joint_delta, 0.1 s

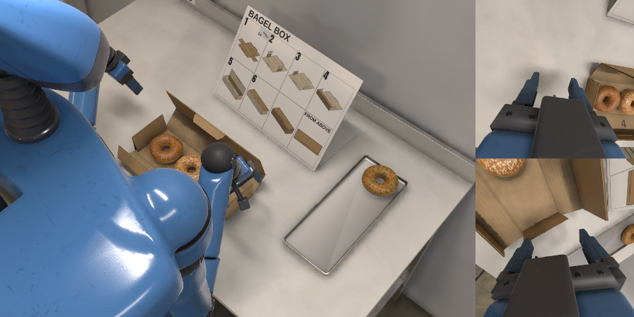R joints -30 1 125 -10 -109 -51, 434 -52 110, 33 0 -94, 92 -24 32, 94. L joints 36 13 109 17 -105 -30, 493 438 108, 38 -7 -92, -3 -100 6, 60. Torso joints 681. Base. Camera -171 -586 1356, 44 39 -81, 67 -74 0

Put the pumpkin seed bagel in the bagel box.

R565485516520509508500 L500500501500500500500 B500500500
